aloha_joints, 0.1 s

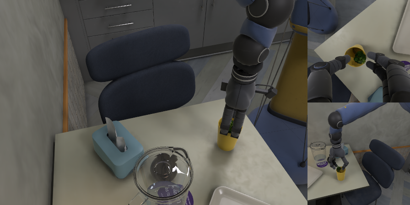R joints -64 147 53 105 -65 19 149, 750 -221 131, -7 -1 -100, 99 14 -7, 45, tips 0 -35 176, 15 33 178, -15 33 179. Torso joints 615. Camera 1302 -130 716, -60 -40 -69, -52 86 -5
[-1.114, 2.558, 0.917, 1.826, -1.143, 0.323, 2.601, 0.30, 0.000, -0.035, 0.176, 0.015, 0.033, 0.178, -0.015, 0.033, 0.179, 0.615]

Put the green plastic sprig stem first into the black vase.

[-1.115, 2.555, 0.916, 1.835, -1.140, 0.315, 2.606, 0.30, 0.000, -0.036, 0.176, 0.015, 0.033, 0.178, -0.015, 0.033, 0.179, 0.615]
